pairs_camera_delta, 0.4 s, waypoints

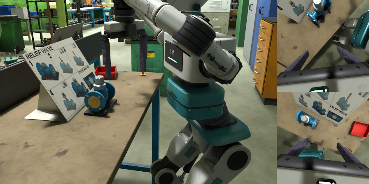R -82 -251 1193, 2 94 35, -10 -35 93, 128. L -41 -71 899, 2 94 35, 82 -21 54, 128. Base. Camera 463, -2 -94 -35

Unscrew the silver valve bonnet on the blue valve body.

R: position x=-15 y=+27 z=-21 rotation rx=+0.7 ry=+41.1 rz=+15.5 grip=-55 | L: position x=+0 y=+0 z=+0 | base forward=+0 left=+0 turn_left=+0.0
